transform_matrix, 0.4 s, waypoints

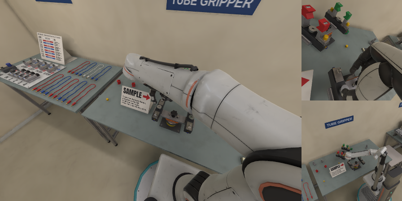R 412 281 182, -1 -1 -100, 69 -72 0, 30, tips 21 31 176, 22 102 178, 9 61 105, -14 57 94, -30 56 85. Base. Camera 12 187 643, 61 24 -76, 38 -93 0
matrix: 0.722 0.692 -0.012 0.412 0.692 -0.722 -0.012 0.281 -0.016 0.000 -1.000 0.182; gripper: 0.030; thumb: 0.021 0.031 0.176; index: 0.022 0.102 0.178; middle: 0.009 0.061 0.105; ring: -0.014 0.057 0.094; little: -0.030 0.056 0.085
base: 0.000 0.000 0.000

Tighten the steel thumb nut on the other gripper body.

matrix: 0.205 0.979 0.002 0.430 0.979 -0.205 -0.001 0.280 -0.001 0.002 -1.000 0.192; ring: -0.014 0.057 0.093; little: -0.030 0.056 0.084
